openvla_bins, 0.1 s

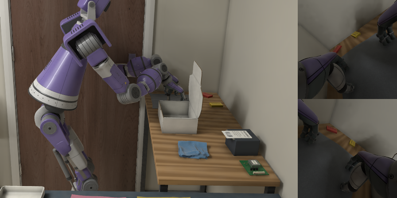R 149 23 2137, -6 94 33, 99 3 10, 45, tips 15 17 124, 21 77 125, 4 77 125, -12 77 122. L 136 -36 2300, -7 94 33, -99 -4 -11, 44, tips 15 -18 124, 21 -77 125, 4 -76 125, -13 -77 122. Base. Camera 748, 6 -94 -33

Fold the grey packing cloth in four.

128 129 129 128 128 128 119 128 128 128 128 128 128 128 128 128 128 128 128 128 130 129 128 128 128 117 128 128 128 128 128 128 128 128 128 128 128 128 128 128 128
